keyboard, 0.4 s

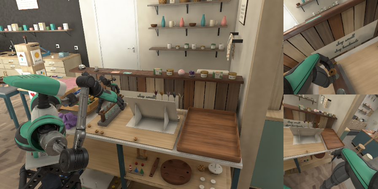R -187 450 878, -12 97 23, 90 1 44, 96, tips 15 -12 123, 21 106 124, 4 106 125, -13 107 122, -28 104 102. L -281 744 1758, 24 97 -9, -36 1 -93, 18, tips 15 -30 124, 24 -64 125, 6 -63 125, -10 -43 56, -22 -42 51. Base. Camera 924, -2 40 92, 100 5 0

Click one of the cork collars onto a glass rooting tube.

L> a4 f3 w1 i1 j3 x15
